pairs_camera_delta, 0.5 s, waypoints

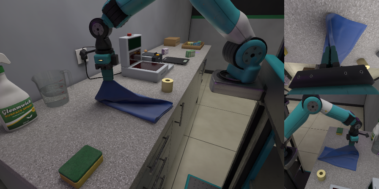R -142 -73 621, 2 87 49, 14 -49 86, 3. Camera 1275, -1 -88 -47

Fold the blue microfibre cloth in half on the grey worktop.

position x=+15 y=-13 z=+107 rotation rx=-1.0 ry=-0.2 rz=+0.3 grip=-2
